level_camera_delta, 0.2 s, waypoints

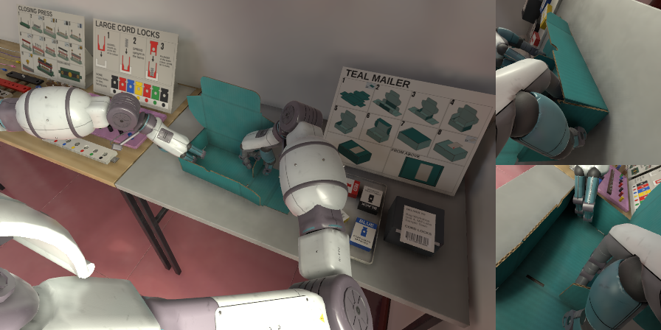R 7 705 621, 0 100 2, -89 0 46, 22, tips 21 28 153, 22 87 155, 9 54 90. L -228 715 690, 18 89 42, -90 -3 44, 11, tips 21 -57 150, 29 -80 154, 6 -95 152. Base. Camera 1548, -2 74 67, 100 3 0

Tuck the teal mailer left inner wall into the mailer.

R501496498498500500501t500500500i501500500m499503511 L502500500501501500489t505473487i500526490m500500500 B500500500
